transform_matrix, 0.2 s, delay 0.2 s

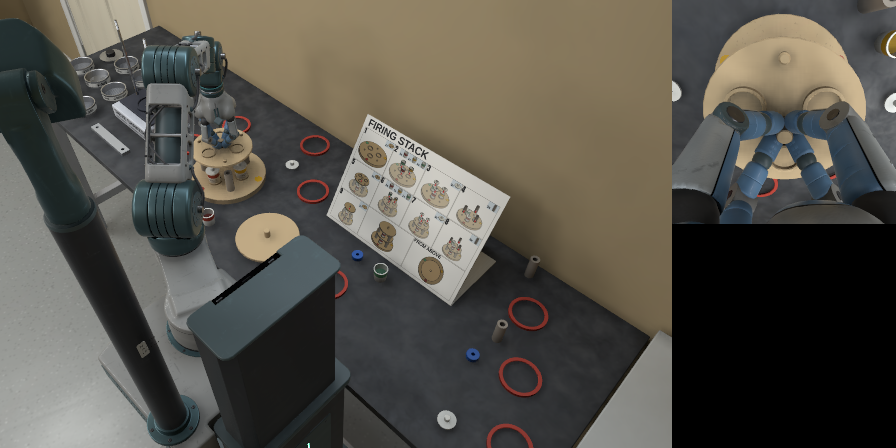R 524 -393 899, 0 1 -100, 97 24 1, 10, tips 0 -13 156, 14 0 157, 0 16 157, -15 0 157. Base. Camera -548 265 1907, 47 -48 -74, -72 -70 0
matrix: -0.242 0.970 0.004 0.524 0.970 0.242 0.009 -0.393 0.008 0.006 -1.000 0.899; gripper: 0.010; thumb: 0.000 -0.013 0.156; index: 0.014 0.000 0.157; middle: 0.000 0.016 0.157; ring: -0.015 0.000 0.157
base: 0.000 0.000 0.000

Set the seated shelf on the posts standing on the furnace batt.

matrix: -0.240 0.971 0.010 0.525 0.971 0.240 -0.001 -0.393 -0.003 0.009 -1.000 0.898; gripper: 0.000; thumb: 0.000 -0.002 0.150; index: -0.006 0.000 0.145; middle: 0.000 -0.004 0.145; ring: 0.006 0.000 0.145
